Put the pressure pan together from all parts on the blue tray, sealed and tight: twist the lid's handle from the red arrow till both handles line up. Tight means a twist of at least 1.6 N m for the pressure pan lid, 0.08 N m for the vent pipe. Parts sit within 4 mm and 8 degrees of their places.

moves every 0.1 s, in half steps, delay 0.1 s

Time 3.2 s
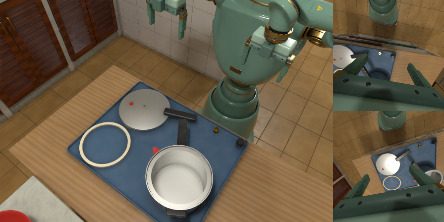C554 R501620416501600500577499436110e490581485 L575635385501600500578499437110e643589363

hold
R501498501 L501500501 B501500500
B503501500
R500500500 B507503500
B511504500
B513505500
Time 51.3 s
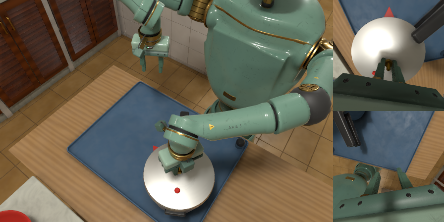C554 R489648399500600500401500512046e461605465 L510671319501600501589499545018e581609331

L501500499500546500500
L501500499500588500500
L501500499501606499500
L501500499501608499500
L501498499500610500500
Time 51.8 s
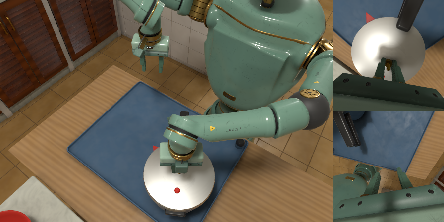C554 R489648399500600500401500512046e461605465 L511671319501600501598499481018e582614329

L500498500500610500500
L500498500500610500500
L500500500501610501500e502516496
L500500500501610501500
L500500500500610500500
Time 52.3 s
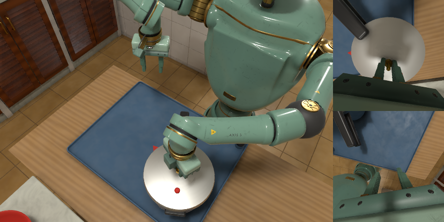C554 R489648399500600500401500512046e461605465 L511671318501600500534499406018e582620328

L500500500500608500500
L499498501500608500500
L499498501501610499500
L500498503503610500500
L500498503501610501500
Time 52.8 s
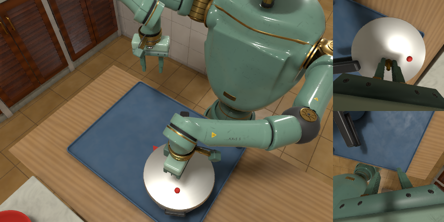C554 R489648399500600500401500512046e461605465 L511672317501600499436500423018e581626328

L500498503501610501500
L500498503501608501500
L500498503501610501500
L500498503500610500500
L500498503500610500500
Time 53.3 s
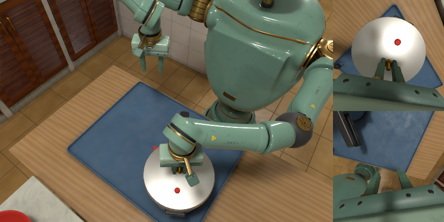C554 R489648399500600500401500512046e461605465 L510672317500600500401500516018e580632329

L501498504501610501500
L503498503501608501500
L503498503501610499500
L503498503501610499500
L503498503500610500500
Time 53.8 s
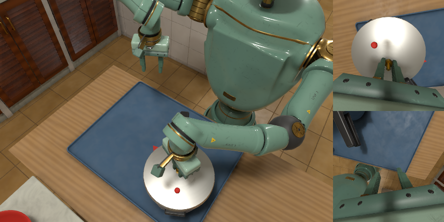C554 R489648399500600500401500512046e461605465 L510672318500600500464500593018e578638331

L501498501500600500500
L501498501501562499500
L501498501500522500500
L503498500500504500500
hold
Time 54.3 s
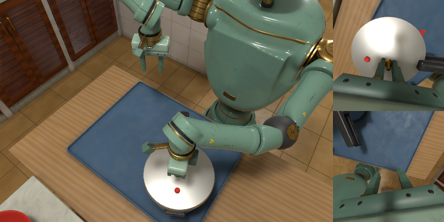C554 R489648399500600500401500512046e461605465 L510672319500600500522500598018e577640332

L503498500500500500515
L503498500500500500511
L501498501500492500500
L501500501500452500500
L501500501500408500500
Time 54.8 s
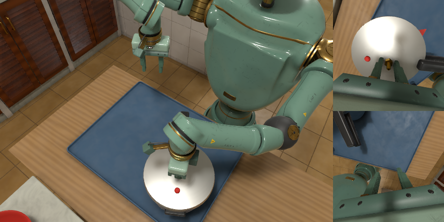C554 R489648399500600500401500512046e461605465 L510672318500600501515499599029e578639331

L500498500500388500500
L500498500500386500500
L501498501500384500500
L501498501500384500500
L500498500500384500500
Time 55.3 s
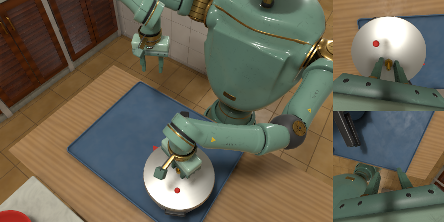C554 R489648399500600500401500512046e461605465 L510672318500600500422500562029e580633329

L500498500500386500500
L501498501499386499500
L501498501499386499500
L501498501500384500500
L501498501500386500500
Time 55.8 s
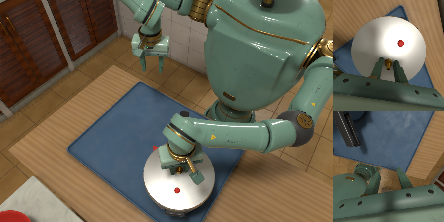C554 R489648399500600500401500512046e461605465 L510672318500600500414500449029e581627328

L501498501500386500500
L501498501500386500500
L501498499499384499500
L501500499499384499500
L500498500500384500500
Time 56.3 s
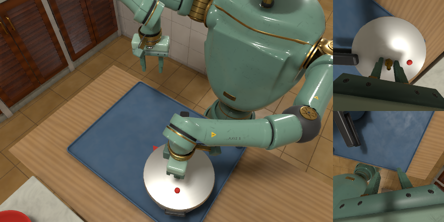C554 R489648399500600500401500512046e461605465 L511672318501600500505500400029e581621328

L501498501499384501500
L501498501500386500500
L500498500500386500500
L499498501500386500500e497470508
L500498503500384500500
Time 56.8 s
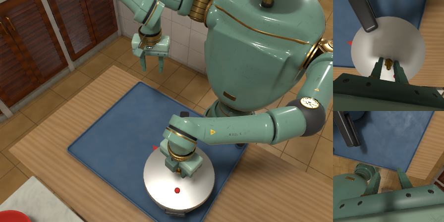C554 R489648399500600500401500512046e461605465 L511672318501600500586499449029e581615329

L501498501500384500500
L503498500499392501500
L503498500497434500500
L501498501500478500486
hold
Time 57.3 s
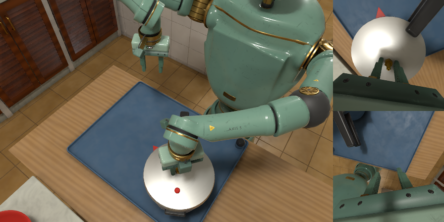C554 R489648399500600500401500512046e460605465 L511672319501600500595499530029e581610331

hold
hold
L500500500500508500500
L501498499500548500500
L501498499500592500500
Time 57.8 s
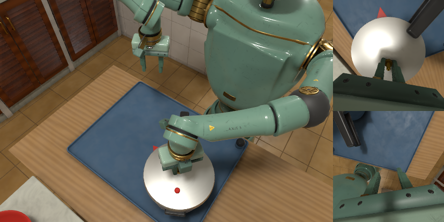C554 R489648399500600500401500512046e460605465 L511672319501600500597499523018e581611330

L500498500500612500500
L500500500500616500500
L500500500501616499500e500522497
L500500500501616499500
L500500500501614501500
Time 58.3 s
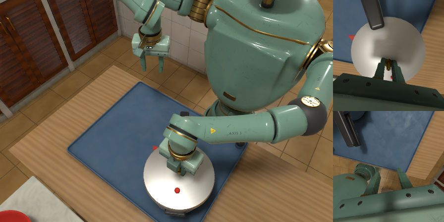C554 R489648399500600500401500512046e461605465 L511672318502600500569499427018e582618328

L500500500501616501500
L500500500500616500500
L500500503500616500500
L500500503500614500500
L500500503501614499500
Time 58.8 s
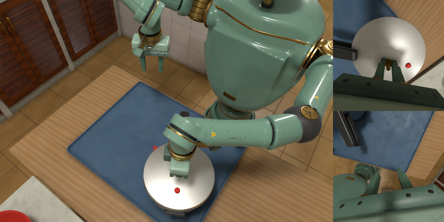C554 R489648399500600500401500512046e461605465 L511672317501600499467499406018e582625327

L500500503501616499500
L499500501501616501500e496516501
L500500503501614501500
L500500503501614501500
L500500503501616499500
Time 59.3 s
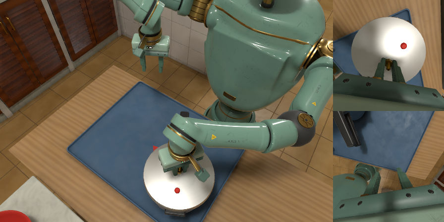C554 R489648399500600500401500512046e461605465 L510672317500600499401500485018e581630328

L500500503500616500500
L500500503501616501500
L500500503503616500500
L500500503500614500500
L500498503500616500500
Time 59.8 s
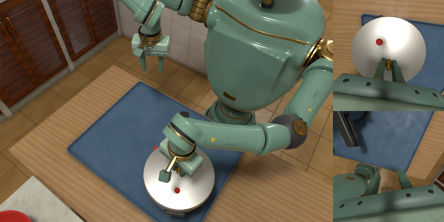C554 R489648399500600500401500512046e461605465 L510672318500600500441500581018e579636330

L501498501501616501500
L500498500501606501500
L500498500500566500500
L500498500500524500500
hold
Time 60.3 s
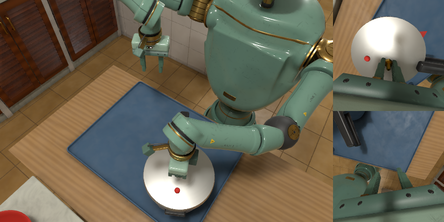C554 R489648399500600500401500512046e461605465 L510672318500600501522499598018e577640332

hold
L500498500500500500515
L500498500500500500511
hold
hold
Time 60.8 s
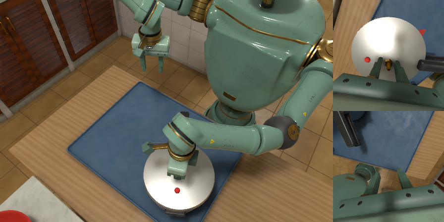C554 R489648399500600500401500512046e461605465 L510672318500600501522499597029e577640332

L501498501500490500500
L501498501500450500500
L503500500500408500500
L501500501500388500500
L500498500500386500500
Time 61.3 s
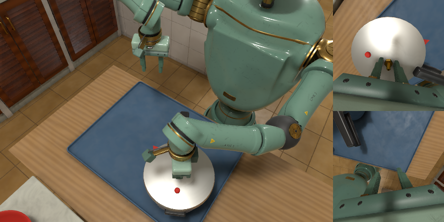C554 R489648399500600500401500512046e461605465 L510672318500600501476499597029e579637330

L500498500499384499500
L501500501499384499500
L501498501500384500500
L501496501499386501500
L501498499500386500500
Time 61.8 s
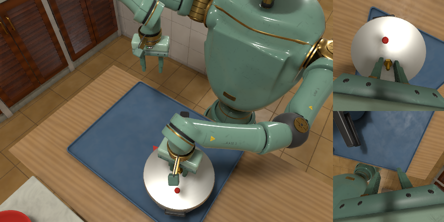C554 R489648399500600500401500512046e461605465 L510672318500600500403500523029e580631328

L500500500500384500500
L501500501500384500500
L501498501500384500500
L503498500500386500500
L501498501500386500500
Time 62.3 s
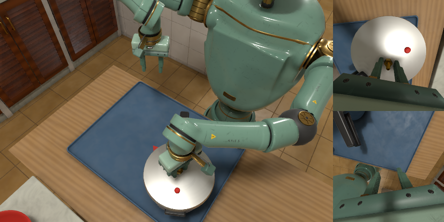C554 R489648399500600500401500512046e461605465 L510672317500600500435500424029e581625328

L501498501499384499500
L501498501500384500500
L501498501500384500500
L503498500500384500500
L501498501500386500500
